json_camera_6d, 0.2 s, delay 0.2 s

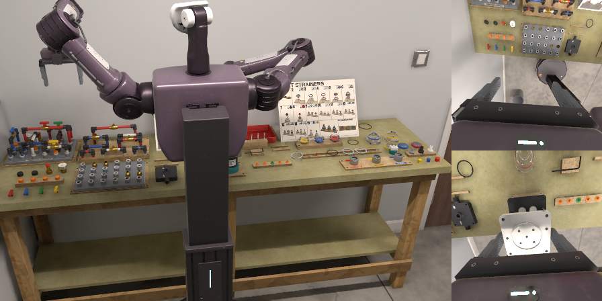R 15 -67 1907, -1 87 49, 99 -7 14, 95. L -588 -250 1613, 0 88 48, 99 -8 14, 110. Base. Camera 1064, 0 -87 -49
{"right": {"position": [0.015, -0.067, 1.907], "rotation": [-0.155, -0.486, 0.860, 0.988, -0.069, 0.139], "gripper": 0.095}, "left": {"position": [-0.588, -0.250, 1.613], "rotation": [-0.159, -0.478, 0.864, 0.987, -0.076, 0.140], "gripper": 0.110}, "base": [0.000, 0.000, 0.000]}

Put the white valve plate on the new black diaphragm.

{"right": {"position": [0.021, -0.053, 1.909], "rotation": [-0.158, -0.481, 0.862, 0.987, -0.075, 0.139], "gripper": 0.086}, "left": {"position": [-0.588, -0.250, 1.615], "rotation": [-0.159, -0.477, 0.864, 0.987, -0.074, 0.141], "gripper": 0.110}, "base": [0.000, 0.000, 0.000]}
